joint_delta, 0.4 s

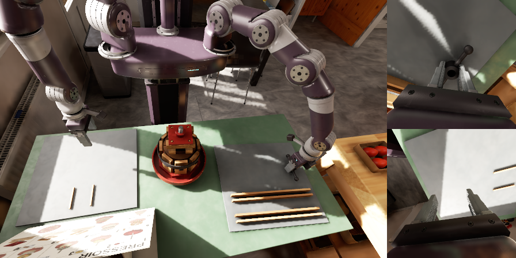R joints 40 15 68 97 -20 0 76, 245 -340 130, 0 0 -100, 100 -9 0, 70. L joints 38 84 14 47 0 35 -24, 454 493 24, 0 0 -100, -23 97 0, 31. Torso joints 883. Base. Camera 724 -72 760, -58 18 -80, 18 98 9

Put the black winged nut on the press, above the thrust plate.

R501500500500500500500500 L499458514534500494500469 B500500500
